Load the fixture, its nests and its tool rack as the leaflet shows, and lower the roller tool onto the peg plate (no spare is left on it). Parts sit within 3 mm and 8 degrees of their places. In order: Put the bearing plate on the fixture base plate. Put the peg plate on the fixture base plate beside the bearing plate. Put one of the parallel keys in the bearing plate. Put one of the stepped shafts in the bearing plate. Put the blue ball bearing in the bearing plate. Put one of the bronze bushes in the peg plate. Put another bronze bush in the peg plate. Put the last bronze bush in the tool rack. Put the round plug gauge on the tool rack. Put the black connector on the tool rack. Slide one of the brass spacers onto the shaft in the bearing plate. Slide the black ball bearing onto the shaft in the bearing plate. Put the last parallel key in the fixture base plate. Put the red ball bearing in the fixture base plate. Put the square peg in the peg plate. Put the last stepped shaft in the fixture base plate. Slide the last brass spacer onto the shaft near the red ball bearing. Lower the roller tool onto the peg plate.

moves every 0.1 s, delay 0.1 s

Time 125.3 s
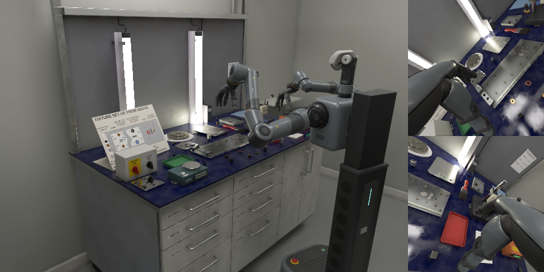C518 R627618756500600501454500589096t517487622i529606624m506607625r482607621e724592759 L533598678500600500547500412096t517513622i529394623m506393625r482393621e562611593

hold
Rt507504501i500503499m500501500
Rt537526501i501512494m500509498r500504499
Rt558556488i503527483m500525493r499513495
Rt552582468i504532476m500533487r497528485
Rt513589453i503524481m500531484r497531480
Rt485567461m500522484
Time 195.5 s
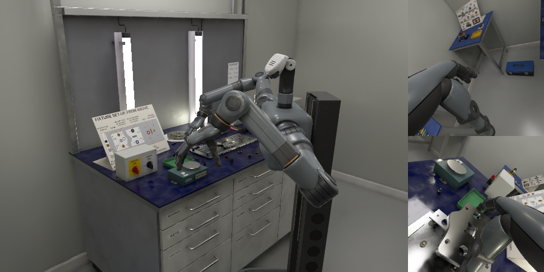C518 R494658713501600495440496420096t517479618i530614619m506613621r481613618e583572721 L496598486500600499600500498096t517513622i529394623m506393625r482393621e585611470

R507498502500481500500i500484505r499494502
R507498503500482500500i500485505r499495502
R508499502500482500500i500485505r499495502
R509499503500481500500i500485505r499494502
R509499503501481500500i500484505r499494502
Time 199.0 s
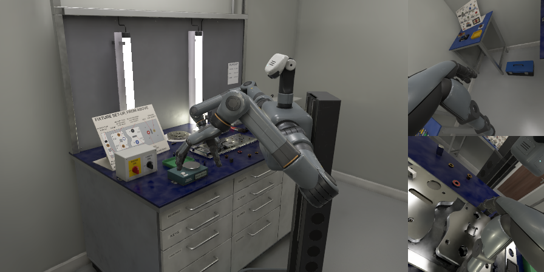C518 R514672723505600500570497428096t516479617i530614619m506613621r481613618e568586723 L496597486500600499600500498096t517513622i529394623m506393625r482393621e585611470

Ri501485505r499494502
Ri501485505r499494502
Rt501524506i501485505r499494502
Rt501522506i501485505r499494502
R500500499t500510504i500493503m500496501r499497501
Rt499500500i500501500m500501500r500501500
Rt500499499i500501499m500501499r500501499
Rt500499499i500502498m500502498r500502499
Rt500498499i500502498m500502498r500502498
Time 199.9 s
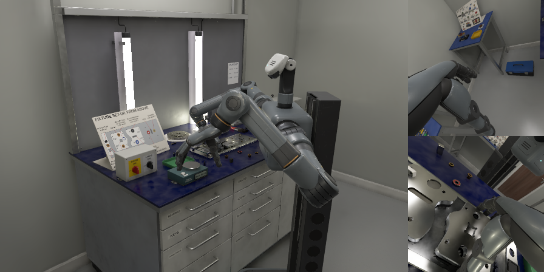C518 R514672723504600500570497428096t517477617i530615619m506615620r481614618e568586723 L496597485500600499600500498096t517513622i529394623m506393625r482393621e585611470

Rt499496499i500503498m500504498r500504498
Rt499494498i501505497m500505497r499506495
Ri500503498
Rt500499499r500502497
hold
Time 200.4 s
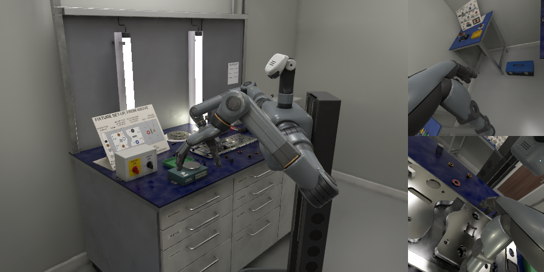C518 R514672723505600500570497428096t516473615i531620615m506620616r481621613e567586723 L496598485500600500600500498096t517513622i529394623m506393625r482393621e585611470

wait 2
Rt500498499
Rt500497499
R501496500
R501491500
R500486500t500498499
R500483500
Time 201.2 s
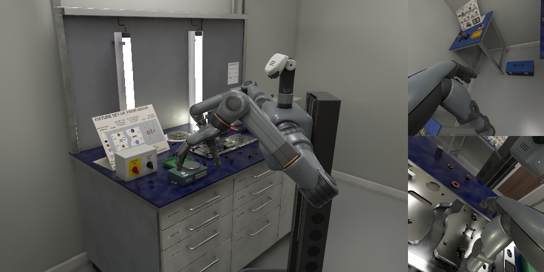C518 R514670723505600500569497428096t517475617i531620615m506621616r481620612e568585723 L496598485500600499600500498096t517513622i529394623m506393625r482393621e585611470

R500486500
hold
hold
hold
hold
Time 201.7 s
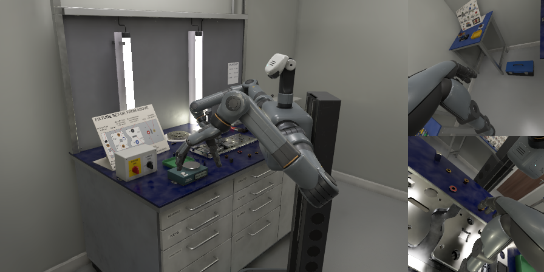C518 R514665723505600500569497428096t517475616i531620615m506621616r481620612e570583723 L496598485500600499600500498096t517513622i529394623m506393625r482393621e585611470

hold
Rt500499499i500499501m500498501
Rt500502501i499495503m500477503r501489504
Rt500508504i499490507m500443492r504453502
Rt500512505i498488507m500431469r506426477
Rt500511504i499490505m500450460r505435458
Rt500507503i499493503m500477469r502466455
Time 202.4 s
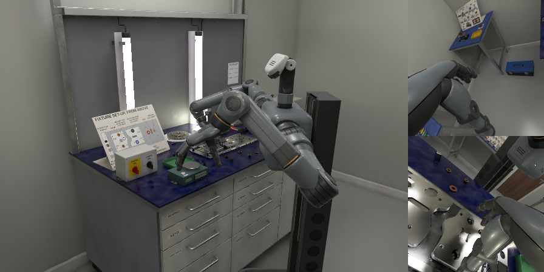C518 R514665723505600500569497428092t517480619i530612621m506567609r485574614e570583723 L496598485500600499600500498096t517513622i529394623m506393625r482393621e585611470

Rr500491473
Rm500498493
Ri500499500r500500496
R499498501500502500500t500506502i499493501
R497495502500505500500t500511502i499489501
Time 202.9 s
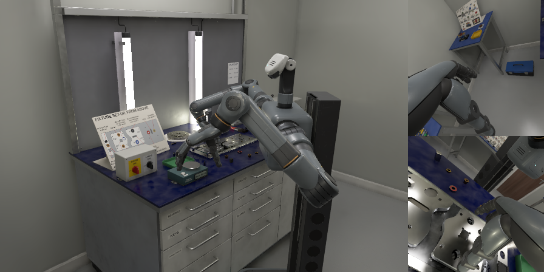C518 R514665723505600500569497428070t517487622i529604624m506544576r487540568e570583723 L496598485500600499600500498096t517513622i529394623m506393625r482393621e585611470

R494494503500509501500t500512501i499486498
R493496504500512500500t500511499i499488494
R491497506500515500500t500510494i499488488
R489498506499517500500t500512487i499489486
R489499507499518500500t500512485i499489490
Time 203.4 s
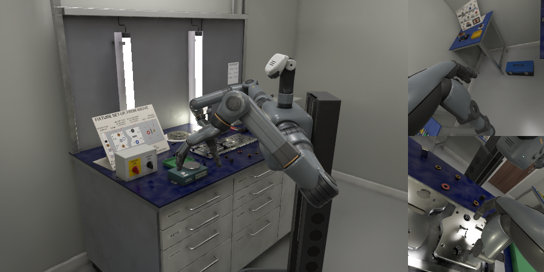C518 R511663725504600500555497417044t517503622i527584619m506544575r487540567e569583723 L496598485500600500600500498096t517513622i529394623m506393625r482393621e585611470

R489499507500518500500t500511489i499490495
R489499507500518500500t500510495i499490499
R489499507500519501500t500510499
R489499507500519501500t500511500i499495500
R488499507500518500500t500504500i500499500
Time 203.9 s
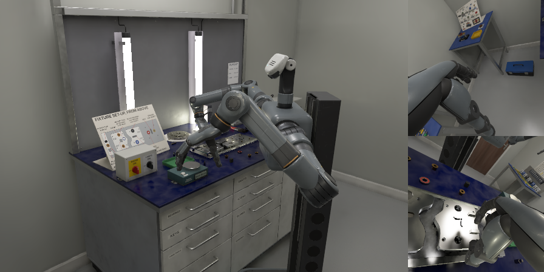C518 R505663728503600498524497403018t517521608i526568609m506544575r487540567e569584723 L496598485500600500600500498096t517513622i529394623m506393625r482393621e585611470

R488499507500518500500t501500499i500496498m500500499r500500499
R488499507500519500500t500496499i500497500m500499500r500500499
R489499507500519500500t500502499r500499500
R489499507500519501500t500503500m500500501r500500501
R489499507500519501500t500504500
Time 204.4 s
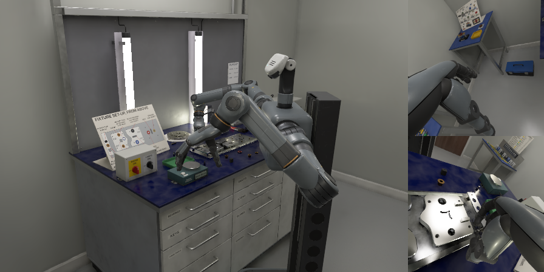C518 R498662732503600497489497401013t518524607i525564609m506543575r487540566e569584723 L496598485500600500600500498096t517513622i529394623m506393625r482393621e585611470

R489498507500518500500t500501500i500498499m500501500r500501500
R489499507500518500500t500506498i499493497m500500497r500500497
R488499507501519500500t500501500i500499500m500500499r500500499
R489500506501519500500i500502501
R489500506500518500500m500500502r500500502
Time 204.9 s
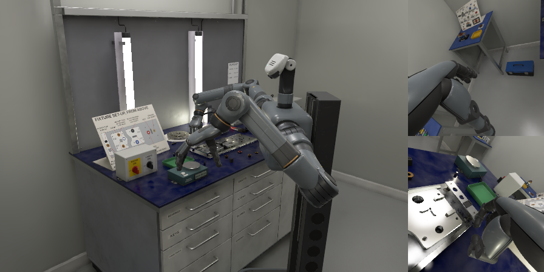C518 R492662736501600497456498410004t518530606i525559607m506544573r487540565e571583723 L496598485500600500600500498096t517513622i529394623m506393625r482393621e585611470

R489501507500518500500i500503501m500500501r500500501
R488502507500519501500
R488502507500519501500
R489502507500518500500
R489502507501518500500
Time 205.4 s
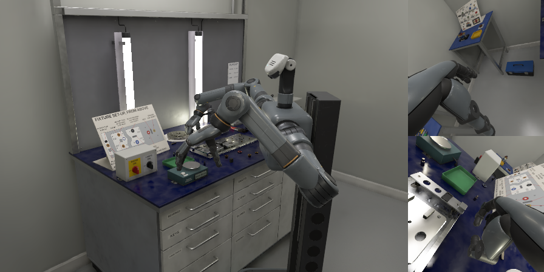C518 R486663740500600497427498431008t518529607i525564609m506544575r487540567e573582723 L496598485500600499600500498096t517513622i529394623m506393625r482393621e585611470

R489502506501519500500
R489502507500519500500
R489503507500519500500
R489503507500518500500
R488502506501518500500
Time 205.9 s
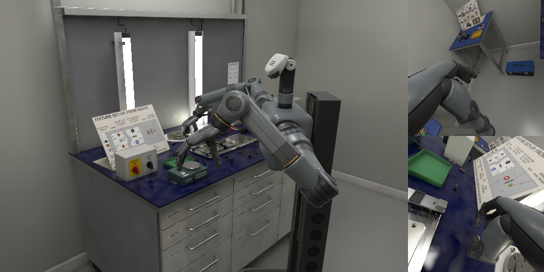C518 R480664744499600498408498460008t518529607i525564609m506544575r487540567e574581723 L496598485500600499600500498096t517513622i529394623m506393625r482393621e585611470

R488502506501519500500
R489503507500519500500
R489503507500519500500
R489503507501519499500
R488503507501519499500
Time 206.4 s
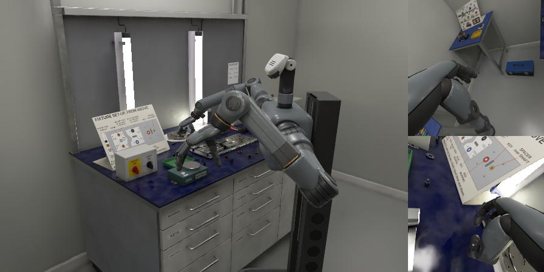C518 R474665748499600498400499494008t518529607i525564609m506544575r487540567e574581723 L496598485500600499600500498096t517513622i529394623m506393625r482393621e585611470

R488502506500519500500e494502500
R488502507500519501500e493502500
R488502507501519500500
R489504507501519500500
R489504508500519500500
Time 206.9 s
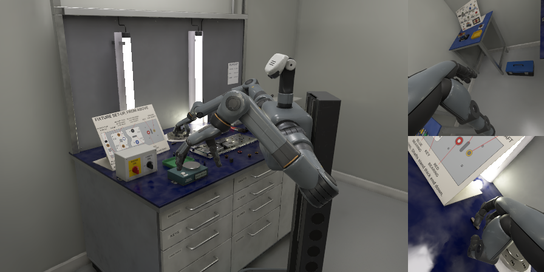C518 R468667751499600499404500528008t518529607i525564609m506544575r487540567e570583723 L496597485500600500600500498096t517513622i529394623m506393625r482393621e585611470

R489504508500519500500
R488504508501519500500
R488504507500519500500
R489505506500519500500
R489505506500518500500
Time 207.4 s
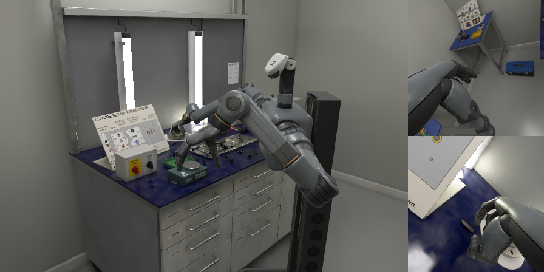C518 R461669755499600499420500560008t518529607i525564609m506544575r487540567e564589723 L496598485500600499600500498096t517513622i529394623m506393625r482393621e585611470

R490505506500517499500
R491505505500514499500
R493506503500511500500
R495505502501507500500
R498503501501503500500
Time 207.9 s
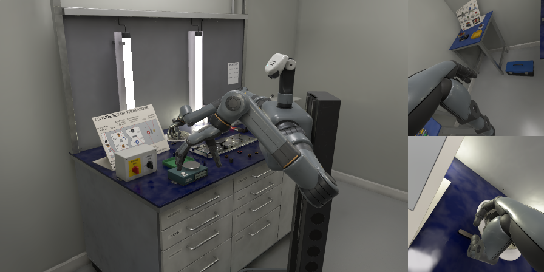C518 R456672758500600499440500580008t518529607i525564609m506544575r487540567e556595721 L496598485500600499600500498096t517513622i529394623m506393625r482393621e585611470

R500501500
hold
hold
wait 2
R500500501
hold
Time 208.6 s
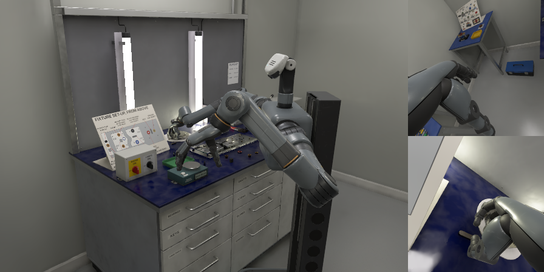C518 R456672758500600500442500581008t518529607i525564609m506544575r487540567e555596721 L496598485500600499600500498096t517513622i529394623m506393625r482393621e585611470

R500500501
hold
hold
R500508499
R500516498500501500500
R500516498
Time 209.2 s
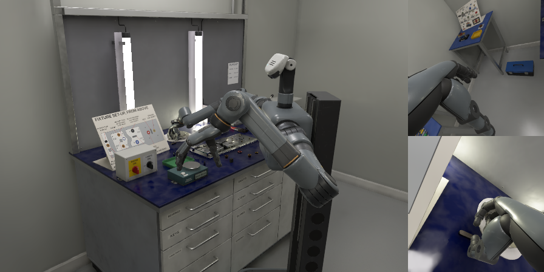C518 R456675758500600500442500582008t518529607i525564609m506544575r487540567e555596721 L496598485500600500600500498096t517513622i529394623m506393625r482393621e585611470

R500512499
R500507501
R500504500
hold
hold
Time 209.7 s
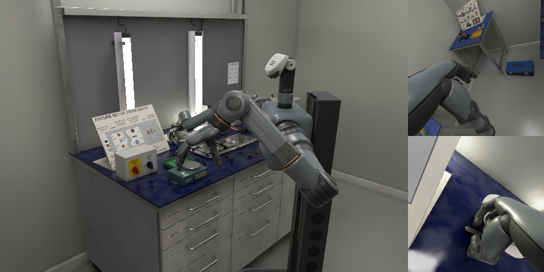C518 R456679758500600500443500582008t518529607i525564609m506544575r487540567e554599720 L496597485500600499600500498096t517513622i529394623m506393625r482393621e585611470

hold
Rt500505500i500495500
hold
Ri500495499
Ri500495499
Rt500501500i500495500
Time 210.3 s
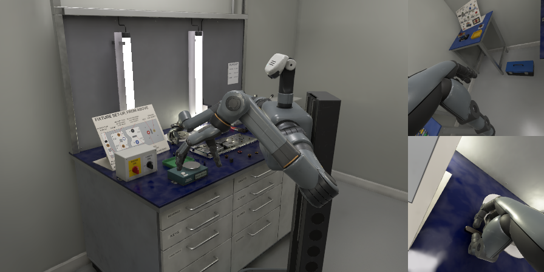C518 R455679758500600500443500582001t518533607i525559609m506544575r487540567e554599720 L496598485500600499600500498096t517513622i529394623m506393625r482393621e585611470

Rt500502500i500496500
Rt500503500
Rt500501499i500499499
Rt500502498i500497498m500500498r500500498
Rm500500497r500500497
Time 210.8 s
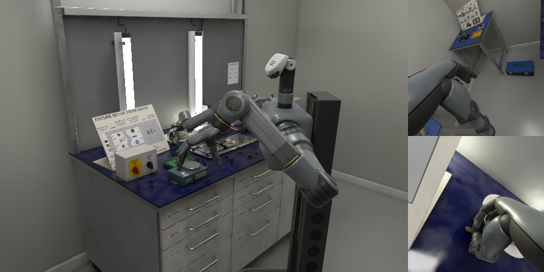C518 R455679758500600500443500582000t517534607i525555609m506544575r487540567e554599720 L496598485500600500600500498096t517513622i529394623m506393625r482393621e585611470

R500499500t501503499i500496498
R500497500t501504499i500495498m500500497r500500497
R500493500t501505499m500500497r500500497
R500491500t501506498i500495497m500500497
R500488500t501507498i500494497m500500497r500500497
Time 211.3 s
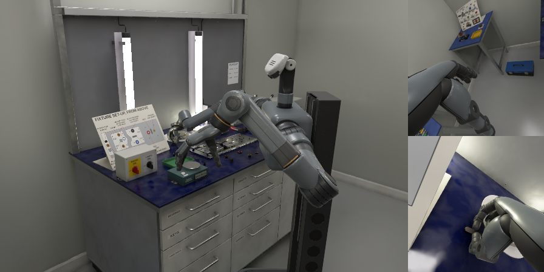C518 R455678758500600500443500582000t517534607i525555609m506544570r487540562e554599721 L496598485500600499600500498096t517513622i529394623m506393625r482393621e585611470

R500487501t501507497i499493496m500500497
R501489501t501508497i499492496m500500497r500501498
R501495500499500499500
Ri499492495m500500497r500501498
R499500500500500500500
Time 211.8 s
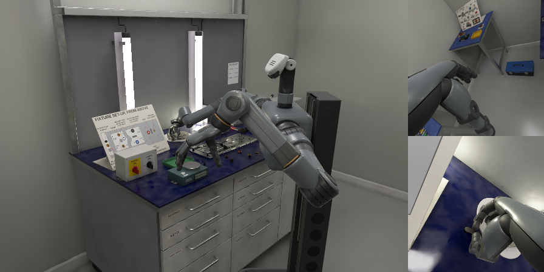C518 R456673758500600500443500582000t517534608i525554610m506544566r487541559e555596721 L496597485500600499600500498096t517513622i529394623m506393625r482393621e585611470

hold
Rt501509496m500501499r500501499
R502498499500498500500
R505495499500495500500
R508493499500492500500
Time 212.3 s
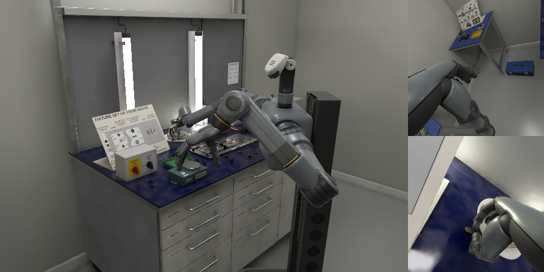C518 R456672758500600500441500581000t517534608i525554609m506545564r486542557e555596721 L496598485500600499600500498096t517513622i529394623m506393625r482393621e585611470

R511493499500489500500
R514494498500485500500
R515495498500483500500
R516495498500482500500
R517495497500481500500
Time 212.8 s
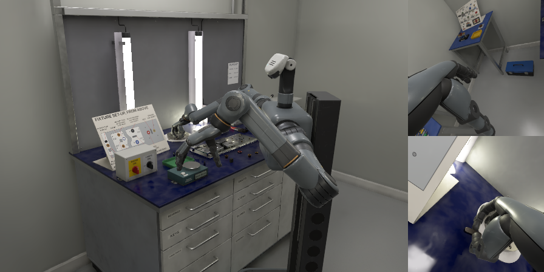C518 R463669757500600500423500563000t517535608i525554609m506545563r486543557e564590723 L496598485500600500600500498096t517513622i529394623m506393625r482393621e585611470

R517495497500481501500
R518496497500481500500
R518496497500481500500
R517496497500481500500
R517496497499481500500
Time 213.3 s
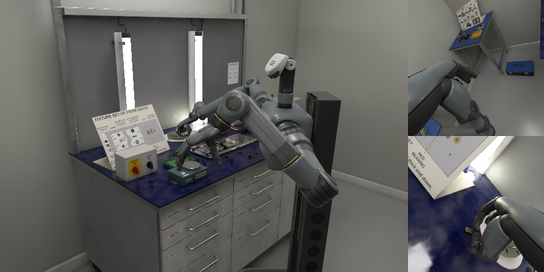C518 R472667755500600501405500532000t517535608i525554609m506545563r486543557e572583723 L496597485500600499600500498096t517513622i529394623m506393625r482393621e585611470

R517496497500481499500
R516496496500480499500
R516497496500480500500
R517497496500480500500
R517497497500481500500
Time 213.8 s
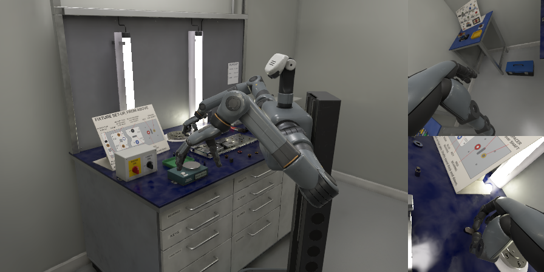C518 R481666754500600501400500498000t517535608i525554609m506545563r486543557e577578723 L496598485500600499600500498096t517513622i529394623m506393625r482393621e585611470

R517497497499481500500
R517497497499480500500
R517497497500480499500
R517498497500480499500
R517498497500481499500
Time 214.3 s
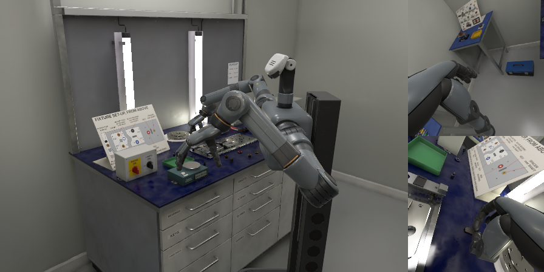C518 R490664752500600501407500463000t517535608i525554609m506545563r486543557e578577722 L496597485500600499600500498096t517513622i529394623m506393625r482393621e585611470

R517498497500481500500
R518498497500481500500
R518499497500481500500
R517499498500481499500
R517499497500481499500
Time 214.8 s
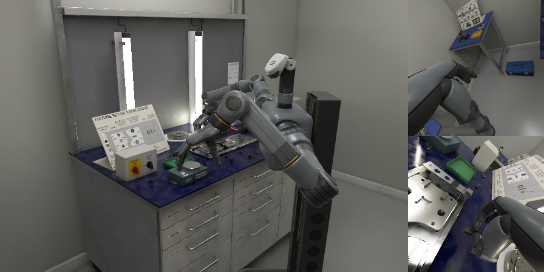C518 R500663750499600502426500433000t517535608i525554609m506545563r486543557e579577722 L496598485500600500600500498096t517513622i529394623m506393625r482393621e585611470

R517499497500481500500
R517499498500481500500
R517499497500481500500
R517500497500481500500t503509496
R517500497500481499500
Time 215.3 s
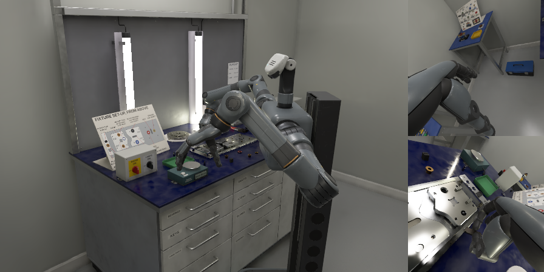C518 R509663748498600501454500411000t517535608i525554609m506545563r486543557e578577722 L496597485500600499600500498096t517513622i529394623m506393625r482393621e585611470

R517499497500481499500
R517499497500481500500
R517500497500481500500
R518500498500481500500
R518499498500481500500
